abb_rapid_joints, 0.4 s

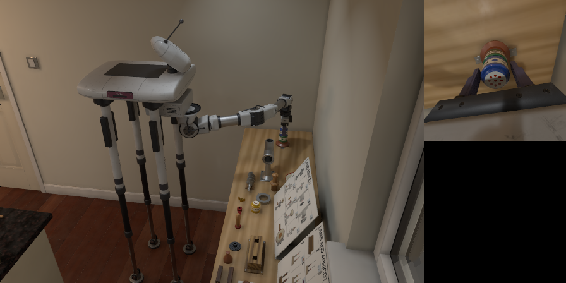R joints -12 95 -101 59 -80 84 -112, 735 438 94, 0 0 -100, -4 100 0, 65. Torso joints 663. Base. Camera 760 -1635 1235, -20 84 -51, 98 22 -3
MoveAbsJ [-12.3,95.4,-100.6,59.3,-79.9,83.6,-111.9], vmax, fine, tool0;
g_MoveTo 64.7;
Set_torso [662.7];
Set_base [0.0,0.0,0.0];

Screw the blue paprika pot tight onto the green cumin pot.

MoveAbsJ [-12.2,94.3,-98.7,59.3,-81.7,84.6,-159.4], vmax, fine, tool0;
Set_base [0.0,0.1,0.0];
